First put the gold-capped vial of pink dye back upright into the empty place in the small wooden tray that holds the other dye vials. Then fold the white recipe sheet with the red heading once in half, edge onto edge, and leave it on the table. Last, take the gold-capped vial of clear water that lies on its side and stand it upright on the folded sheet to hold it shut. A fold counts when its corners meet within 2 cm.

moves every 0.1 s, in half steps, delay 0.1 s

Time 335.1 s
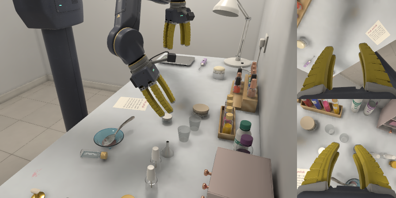C529 R512587398550586488479499402042e482474465 L529563486500600500412500452068e520511571

R392508470506498525500e490486456 L426574492500538500500
R392508470506498525500e496508473 L426570486500538503500
R394508468506498525500e498514476 L428568479500536503500
R394508468504498527500e493508465 L426568475500534500500
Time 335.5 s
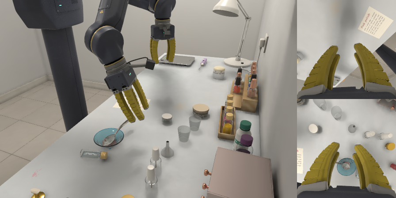C529 R490588392534594493481499402042e481472458 L514578484500600500402500478045e516526570

R394506468504498527500e490500456 L425564468500532500500
R394506468506498525500e494518466 L425560462500530500500
R394508471506498525500e498534473 L426558458500528500500
R394508471504496524500 L426558455500526500500
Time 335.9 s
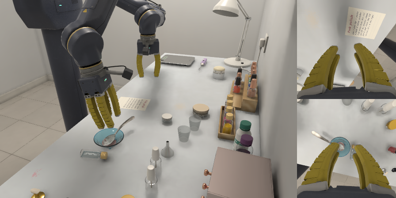C529 R468590386517598497483500402042e480474450 L498591477500600500400500501045e509538563

R401514472503498523500 L429554455500526500500
R412524475504498521500 L436548459499524499500
R442532485503498514500 L450536468499518499500
R470534490501500507500 L464524476500512500500
